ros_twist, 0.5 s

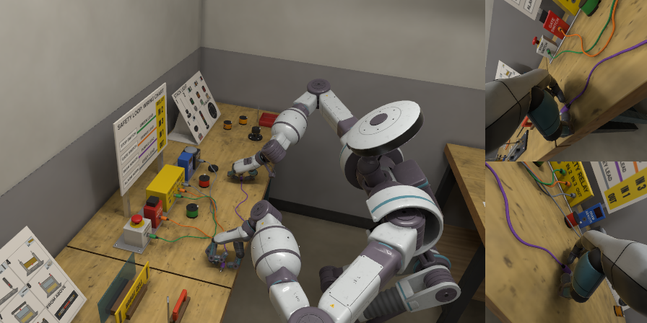R 605 -372 807, 5 -44 -90, 100 5 3, 14, tips 24 34 133, 26 82 135, 9 55 93. L 655 184 806, 11 42 -90, -98 19 -3, 14, tips 24 -34 133, 26 -82 135, 9 -54 92. Base. Camera 638 1125 1838, -2 -85 -53, -100 -3 8

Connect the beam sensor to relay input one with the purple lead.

right_twist: {linear: {x: 0.000, y: 0.000, z: -0.007}, angular: {x: 0.00, y: 0.00, z: 0.00}}
right_gripper: {position: 0.003}
right_thumb: {thumb_x: 0.000, thumb_y: 0.016, thumb_z: -0.006}
right_index: {index_x: 0.002, index_y: -0.017, index_z: -0.006}
right_middle: {middle_x: -0.001, middle_y: 0.001, middle_z: -0.009}
left_twist: {linear: {x: 0.000, y: 0.000, z: -0.008}, angular: {x: 0.00, y: 0.00, z: 0.00}}
left_gripper: {position: 0.002}
left_thumb: {thumb_x: 0.001, thumb_y: -0.015, thumb_z: -0.006}
left_index: {index_x: 0.003, index_y: 0.018, index_z: -0.006}
left_middle: {middle_x: 0.000, middle_y: 0.000, middle_z: -0.007}
cmd_vel: {linear: {x: 0.000, y: 0.000}, angular: {z: 0.000}}
